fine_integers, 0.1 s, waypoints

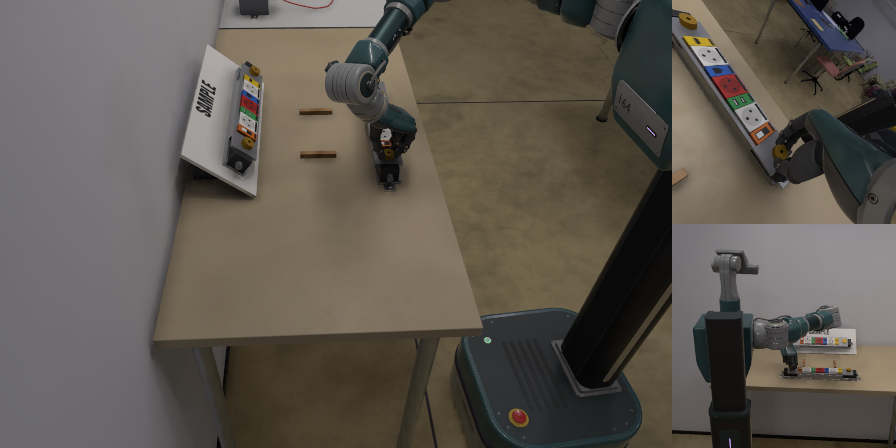R 421 -241 56, 0 -1 -100, -94 -34 1, 16, tips 13 31 124, 23 62 125, 6 62 124, -10 42 56, -22 42 51. Base. Camera 672 644 744, -11 -70 -70, -99 14 2
42132,-24111,5603,25637,-18011,6,1637,1309,3089,12378,2326,6233,12500,576,6219,12398,-1009,4223,5618,-2183,4154,5073,0,0,0

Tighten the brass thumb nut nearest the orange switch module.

42092,-24156,5627,23972,-20200,-28,223,1864,5963,11276,2095,4675,11917,591,5095,11904,-965,4105,5725,-2108,4071,5136,-3,1,-6
